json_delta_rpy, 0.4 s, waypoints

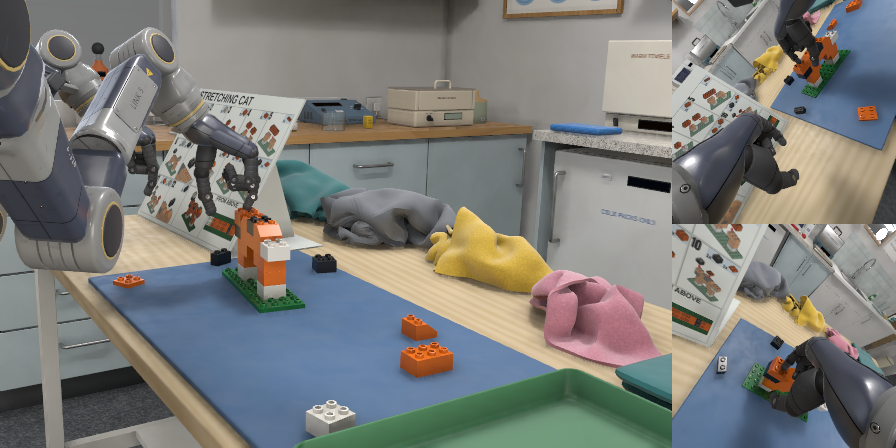R 465 186 124, 3 1 -100, 99 -13 3, 24, tips 15 19 125, 15 73 125, 6 43 74, -10 41 66, -21 39 60. L 377 391 123, 1 0 -100, -86 51 -1, 25, tips 15 -19 124, 15 -75 125, 6 -44 74, -10 -40 66, -21 -39 59. Base. Camera 44 -829 338, 50 84 -22, 86 -51 2

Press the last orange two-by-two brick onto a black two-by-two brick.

{"right": {"position": {"x": -1.6, "y": -1.0, "z": -6.6}, "rotation": {"roll": -0.9, "pitch": 1.0, "yaw": 0.7}, "grip": 0.26, "thumb": {"thumb_x": 0.2, "thumb_y": -0.8, "thumb_z": 0.0}, "index": {"index_x": -0.5, "index_y": 1.9, "index_z": 2.2}, "middle": {"middle_x": -0.1, "middle_y": 0.0, "middle_z": 0.1}, "ring": {"ring_x": 0.0, "ring_y": 0.0, "ring_z": 0.1}, "little": {"little_x": 0.2, "little_y": 0.0, "little_z": 0.1}}, "left": {"position": {"x": 0.9, "y": 0.4, "z": -0.5}, "rotation": {"roll": 0.0, "pitch": 0.1, "yaw": 0.0}, "thumb": {"thumb_x": 0.6, "thumb_y": 0.0, "thumb_z": 0.0}, "index": {"index_x": 0.0, "index_y": 0.1, "index_z": 0.0}, "middle": {"middle_x": -0.1, "middle_y": -0.3, "middle_z": -0.1}, "ring": {"ring_x": 0.0, "ring_y": 0.1, "ring_z": -0.3}, "little": {"little_x": 0.2, "little_y": 0.0, "little_z": 0.1}}, "base": {"forward": 0.8, "left": -0.2, "turn_left": 0.0}}
